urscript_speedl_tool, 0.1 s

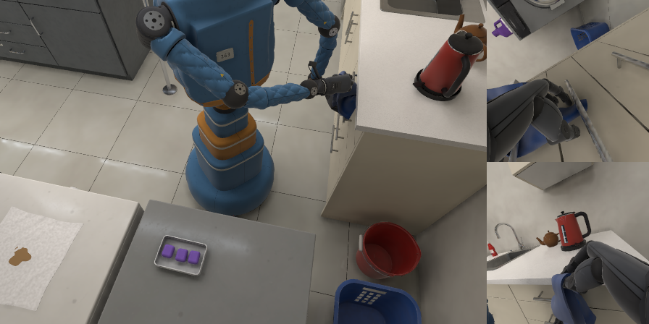R 408 921 979, 40 52 76, 92 -26 -30, 0, tips 17 37 125, 24 51 125, 6 52 125, -13 48 121. L 516 1199 1072, 96 17 -22, 22 0 98, 27, tips 17 -17 124, 26 -77 125, 6 -44 73, -13 -40 66. Camera 1888, -1 85 53, 100 1 0

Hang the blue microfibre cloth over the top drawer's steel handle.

speedl(in_tool([0.000, 0.000, 0.000, 0.00, 0.00, 0.00]), a=5) # right
rq_move(254) # right
set_thumb([0.000, 0.000, 0.000]) # right
set_index([0.000, 0.000, 0.000]) # right
set_middle([0.000, 0.000, 0.000]) # right
set_ring([0.000, 0.000, 0.000]) # right
speedl(in_tool([0.000, 0.000, 0.000, 0.00, 0.00, 0.00]), a=5) # left
rq_move(180) # left
set_thumb([0.000, 0.000, 0.000]) # left
set_index([0.000, 0.000, 0.000]) # left
set_middle([0.000, 0.000, 0.000]) # left
set_ring([0.000, 0.000, 0.000]) # left
